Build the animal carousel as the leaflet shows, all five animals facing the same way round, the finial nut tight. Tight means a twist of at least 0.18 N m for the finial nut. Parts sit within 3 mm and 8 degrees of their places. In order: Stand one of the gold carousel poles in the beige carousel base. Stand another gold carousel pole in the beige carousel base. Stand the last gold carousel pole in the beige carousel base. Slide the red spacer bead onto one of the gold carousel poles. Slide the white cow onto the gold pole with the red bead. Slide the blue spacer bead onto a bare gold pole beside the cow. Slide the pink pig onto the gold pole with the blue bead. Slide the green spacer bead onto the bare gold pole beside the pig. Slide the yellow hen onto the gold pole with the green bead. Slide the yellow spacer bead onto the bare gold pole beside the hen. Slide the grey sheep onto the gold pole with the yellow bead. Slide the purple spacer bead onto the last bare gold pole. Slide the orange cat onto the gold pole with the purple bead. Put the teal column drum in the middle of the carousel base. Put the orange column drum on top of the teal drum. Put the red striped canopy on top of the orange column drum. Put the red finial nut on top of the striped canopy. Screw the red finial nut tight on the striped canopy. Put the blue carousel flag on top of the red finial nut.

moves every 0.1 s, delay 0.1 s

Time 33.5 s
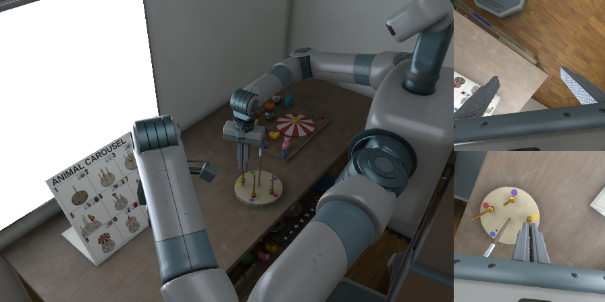C539 R506740517500600500405500530004e563674581 L464670382500600500506500400128e496635310

R501504500
R501504500
R501505500
R501505500
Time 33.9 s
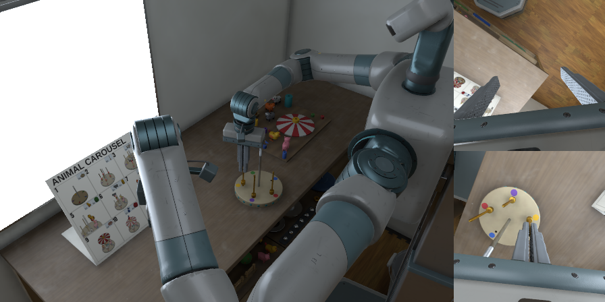C539 R506742517500600500405500530004e563675580 L464670382500600500506500400128e496635310

R501505500
R501505500
R501505500
hold
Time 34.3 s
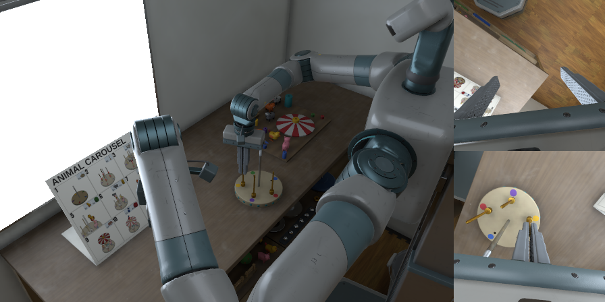C539 R506744517500600500405500530004e563676580 L464670382500600500506500400128e496635310

R501499500
hold
hold
hold
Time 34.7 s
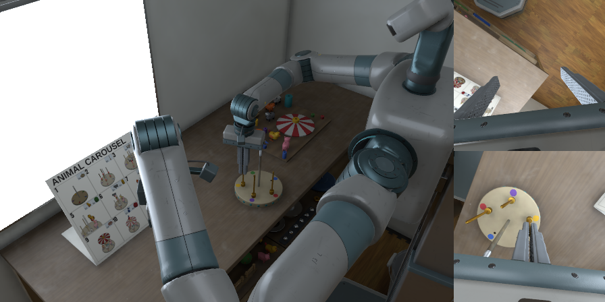C539 R506744517500600500405500530004e563676580 L464671382500600500506500400128e496635310

hold
hold
R501499500500500500515
R501499500500500500512
hold
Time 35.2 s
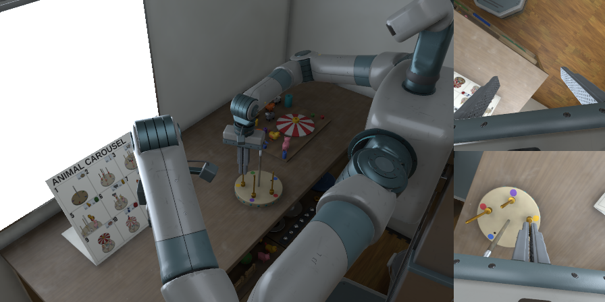C539 R506744517500600500405500530019e563676580 L464670382500600500506500400128e496635310

hold
hold
R501493501
R501483501
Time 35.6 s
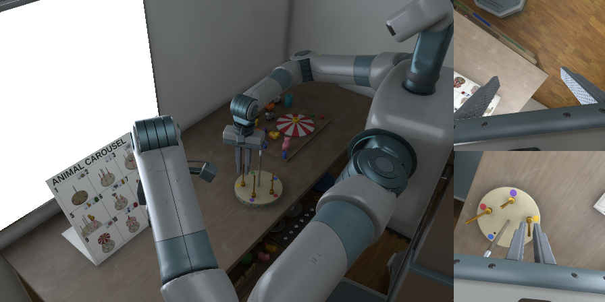C539 R506744517500600500405500530016e563676580 L464670382500600500506500400128e496635310

R501467503
R502452508
R505452524
R507464545
